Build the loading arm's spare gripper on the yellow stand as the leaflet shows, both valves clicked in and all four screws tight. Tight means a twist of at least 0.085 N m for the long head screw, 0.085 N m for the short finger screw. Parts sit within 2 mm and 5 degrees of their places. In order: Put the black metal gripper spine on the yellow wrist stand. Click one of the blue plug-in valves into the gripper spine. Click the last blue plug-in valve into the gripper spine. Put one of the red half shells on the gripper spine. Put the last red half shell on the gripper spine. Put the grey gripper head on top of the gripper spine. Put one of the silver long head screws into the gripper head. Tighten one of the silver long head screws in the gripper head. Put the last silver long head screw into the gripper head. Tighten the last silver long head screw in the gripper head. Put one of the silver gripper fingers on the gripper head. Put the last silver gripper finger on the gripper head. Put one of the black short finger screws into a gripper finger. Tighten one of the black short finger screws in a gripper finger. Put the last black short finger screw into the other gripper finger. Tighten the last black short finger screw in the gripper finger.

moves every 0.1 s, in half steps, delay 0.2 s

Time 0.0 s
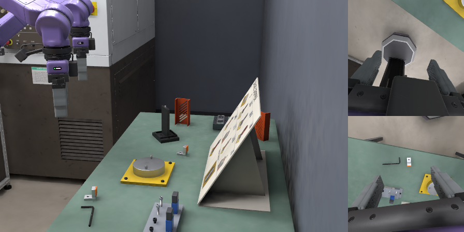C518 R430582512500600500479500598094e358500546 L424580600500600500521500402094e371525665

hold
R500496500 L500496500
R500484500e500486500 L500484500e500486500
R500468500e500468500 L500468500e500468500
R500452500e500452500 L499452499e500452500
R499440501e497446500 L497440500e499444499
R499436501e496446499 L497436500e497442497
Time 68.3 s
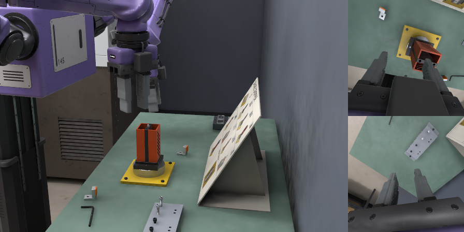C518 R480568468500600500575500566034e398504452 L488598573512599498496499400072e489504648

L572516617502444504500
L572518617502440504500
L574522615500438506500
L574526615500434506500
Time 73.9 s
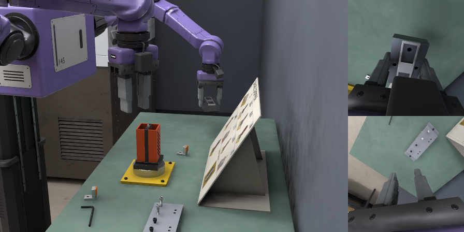C518 R481568468500600500575500566034e399504452 L533617641500600500599500513057e473524687

L432450387499438501500e520478472
L432452387499438501500e527478465
L432456387499436501500e532478456
L432456387500436500500
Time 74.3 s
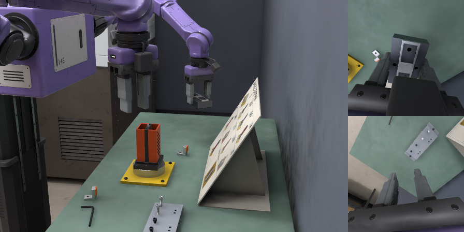C518 R480568468500600500575500566034e399504452 L521608622500600500589500545057e475520684

L431460386500438500500
L429460385500440500500
L431464383499444501500
L431466383499446501500
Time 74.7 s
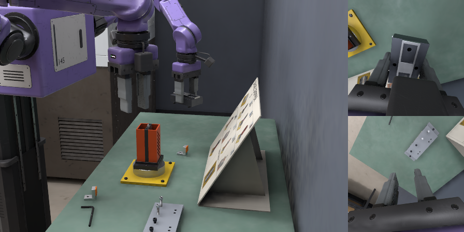C518 R480568468500600500575500566034e399504452 L510601602500600500565500576057e481515675

L431470383499452501500
L429474382500456500500
L429482382499464499500
L429492385497470500500
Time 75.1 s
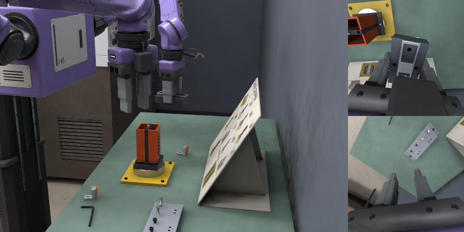C518 R480568468500600500575500566034e399504452 L498595582500600500537500593057e488511660

L437512397497480500500
L448530418499486501500
L466542448
L483544474
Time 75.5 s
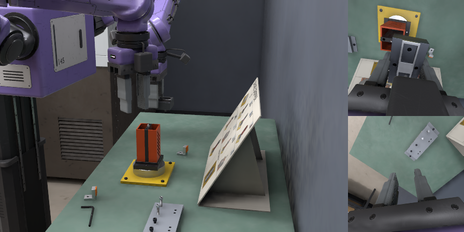C518 R480568468500600500575500566034e399504452 L486594562500600500519500598057e493510641

L495530490
L499516499
L500502500
hold
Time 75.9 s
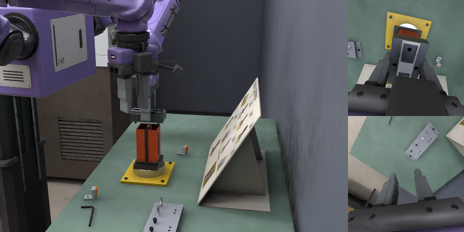C518 R480568468500600500575500566034e398504452 L481602556500600500516500599057e495514632

hold
L499500501
L497504503
L497506503
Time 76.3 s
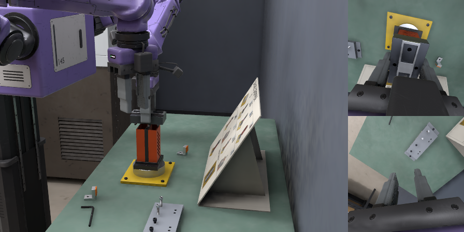C518 R480568468500600500575500566034e398504452 L482602556500600500516500599057e495514632

L499506501
hold
hold
hold
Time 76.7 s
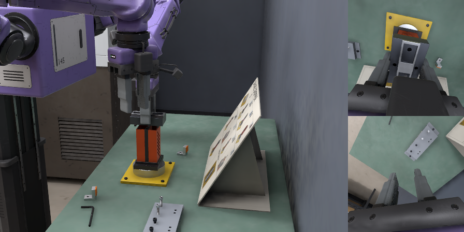C518 R480568468500600500575500566034e398504452 L481603556500600500516500599057e495515632

L500500500
L500504500
L500508500
L497510500
L497512500
